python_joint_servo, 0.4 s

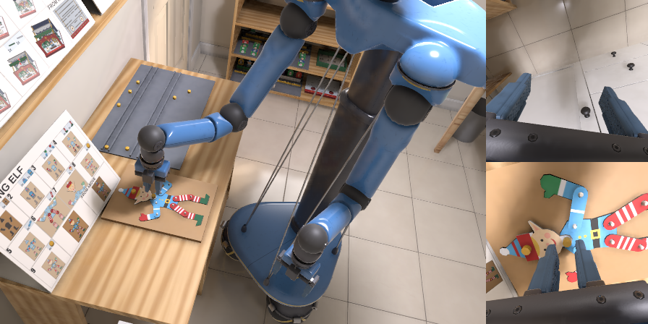R joints -5 30 80 0 -110 -37, 605 -169 64, 0 0 -100, -67 74 0, 25. L joints 15 -1 117 0 -114 0, 407 303 28, 3 1 -100, -26 97 0, 94. Torso joints 654. Base. Camera 964 578 1120, -47 -49 -74, -80 58 13
right.servo_j([-0.088, 0.529, 1.389, 0.001, -1.916, -0.647])
right.gripper.move(0.025)
left.servo_j([0.261, -0.018, 2.042, 0.001, -1.996, 0.001])
left.gripper.move(0.094)
torso.move(0.654)
base.move(0.000, 0.000, 0.000)

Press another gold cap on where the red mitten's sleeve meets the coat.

right.servo_j([-0.078, 0.518, 1.408, 0.001, -1.924, -0.658])
left.servo_j([0.261, -0.018, 2.043, 0.000, -1.996, 0.001])
